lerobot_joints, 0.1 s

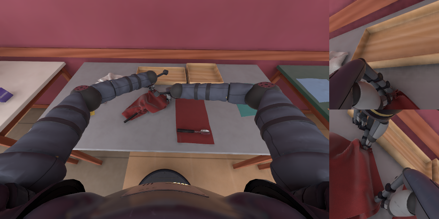R joints 77 22 -103 87 38 -57 78, 608 -29 18, 3 2 -100, 99 15 3, 0, tips 11 46 123, 24 46 124, 6 65 124, -10 43 56, -22 42 51. L joints 73 13 -93 58 40 -65 92, 714 93 18, 7 -9 -99, -88 -48 -2, 0, tips 15 -34 124, 23 -47 124, 5 -45 124, -10 -43 56, -22 -42 51. Torso joints 683. Base. Head 0 54. Camera 123 0 584, 58 0 -81, 0 -100 0
{"right_j1.pos": 77.0, "right_j2.pos": 21.8, "right_j3.pos": -102.8, "right_j4.pos": 87.0, "right_j5.pos": 38.3, "right_j6.pos": -56.7, "right_j7.pos": 77.9, "right_grip.pos": 0, "right_thumb_x.pos": 10.6, "right_thumb_y.pos": 46.1, "right_thumb_z.pos": 123.1, "right_index_x.pos": 24.5, "right_index_y.pos": 46.0, "right_index_z.pos": 124.3, "right_middle_x.pos": 6.2, "right_middle_y.pos": 64.6, "right_middle_z.pos": 124.1, "right_ring_x.pos": -9.7, "right_ring_y.pos": 43.3, "right_ring_z.pos": 55.7, "right_little_x.pos": -21.9, "right_little_y.pos": 41.7, "right_little_z.pos": 50.9, "left_j1.pos": 73.1, "left_j2.pos": 12.9, "left_j3.pos": -92.8, "left_j4.pos": 57.9, "left_j5.pos": 39.8, "left_j6.pos": -64.6, "left_j7.pos": 91.7, "left_grip.pos": 0, "left_thumb_x.pos": 15.3, "left_thumb_y.pos": -34.3, "left_thumb_z.pos": 124.0, "left_index_x.pos": 23.3, "left_index_y.pos": -46.7, "left_index_z.pos": 124.5, "left_middle_x.pos": 5.4, "left_middle_y.pos": -44.7, "left_middle_z.pos": 124.2, "left_ring_x.pos": -10.5, "left_ring_y.pos": -43.2, "left_ring_z.pos": 55.8, "left_little_x.pos": -22.0, "left_little_y.pos": -41.7, "left_little_z.pos": 51.0, "t1.pos": 683.2, "forward.pos": 0.0, "left.pos": 0.0, "turn_left.pos": 0.0, "pan.pos": 0.0, "tilt.pos": 54.4}

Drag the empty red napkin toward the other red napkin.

{"right_j1.pos": 77.0, "right_j2.pos": 21.8, "right_j3.pos": -102.8, "right_j4.pos": 87.1, "right_j5.pos": 38.3, "right_j6.pos": -56.8, "right_j7.pos": 77.9, "right_grip.pos": 0, "right_thumb_x.pos": 16.5, "right_thumb_y.pos": 53.5, "right_thumb_z.pos": 120.7, "right_index_x.pos": 22.2, "right_index_y.pos": 42.6, "right_index_z.pos": 123.2, "right_middle_x.pos": 6.6, "right_middle_y.pos": 63.8, "right_middle_z.pos": 123.4, "right_ring_x.pos": -10.2, "right_ring_y.pos": 43.0, "right_ring_z.pos": 55.6, "right_little_x.pos": -21.5, "right_little_y.pos": 41.7, "right_little_z.pos": 50.9, "left_j1.pos": 73.1, "left_j2.pos": 13.0, "left_j3.pos": -92.8, "left_j4.pos": 58.1, "left_j5.pos": 39.7, "left_j6.pos": -64.6, "left_j7.pos": 91.8, "left_grip.pos": 0, "left_thumb_x.pos": 15.9, "left_thumb_y.pos": -41.4, "left_thumb_z.pos": 121.9, "left_index_x.pos": 22.0, "left_index_y.pos": -43.3, "left_index_z.pos": 123.3, "left_middle_x.pos": 5.8, "left_middle_y.pos": -43.5, "left_middle_z.pos": 123.0, "left_ring_x.pos": -10.7, "left_ring_y.pos": -43.5, "left_ring_z.pos": 55.5, "left_little_x.pos": -21.3, "left_little_y.pos": -40.9, "left_little_z.pos": 51.3, "t1.pos": 683.1, "forward.pos": 0.1, "left.pos": 0.0, "turn_left.pos": 0.0, "pan.pos": -0.1, "tilt.pos": 54.4}
